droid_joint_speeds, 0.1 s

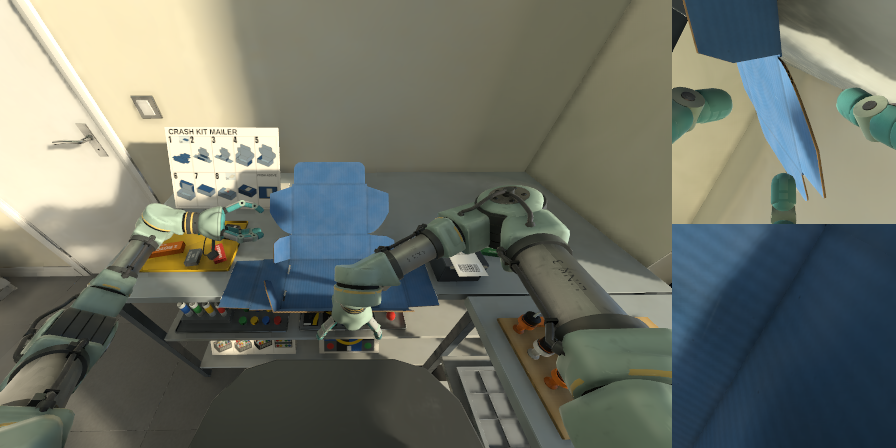R joints 87 16 -111 126 -146 94 87, 375 -32 845, 21 2 -98, -98 -1 -21, 142, tips 0 -83 146, 71 41 147, -72 41 147. L joints 44 41 -28 68 -88 87 53, 600 231 959, 26 -92 -29, 37 38 -85, 71, tips 0 44 146, 37 -22 146, -37 -22 147. Torso joints 368. Base. Head 0 42. Camera 108 1 1410, 74 0 -67, 0 -100 0

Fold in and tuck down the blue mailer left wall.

[-0.03, 0.00, -0.02, -0.02, -0.02, -0.02, 0.00, 0.06, 0.000, 0.000, 0.000, 0.000, 0.000, 0.000, 0.000, 0.000, 0.000, -0.99, 0.39, 0.75, 0.75, 0.16, -0.32, 0.71, 0.52, 0.000, -0.024, -0.007, -0.021, 0.015, 0.006, 0.025, 0.014, 0.002, 0.013, 0.000, 0.000, 0.00, 0.00, 0.00]
